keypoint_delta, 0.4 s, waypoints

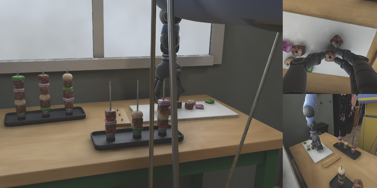R 116 365 1228, 0 100 0, -94 0 -35, 27, tips 0 -25 176, 15 24 178, -15 24 178. Camera 414, 0 26 97, 100 -2 0

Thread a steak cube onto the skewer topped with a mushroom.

R483445465486499494514499505t500507498i500495499m500493498
